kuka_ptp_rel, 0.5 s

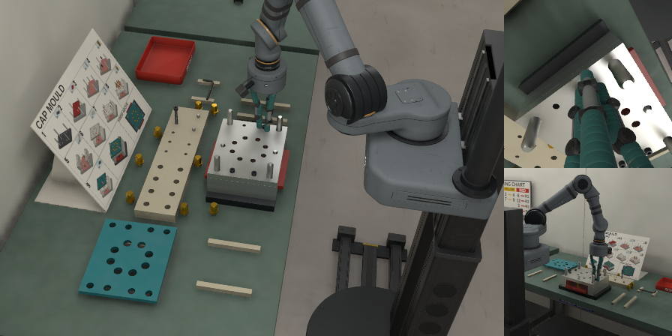R joints -24 73 45 117 -8 22 32, 415 -191 102, -2 0 -100, -99 -10 2, 12. Torso joints 874. Base. Camera 275 1214 1304, 9 -71 -70, -99 -16 4

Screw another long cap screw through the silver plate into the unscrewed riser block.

PTP_REL {A1 -6.54, A2 7.57, A3 2.06, A4 -4.97, A5 0.45, A6 3.32, A7 54.65}
GRIP(11.1)
SET_torso({t1 2.4})
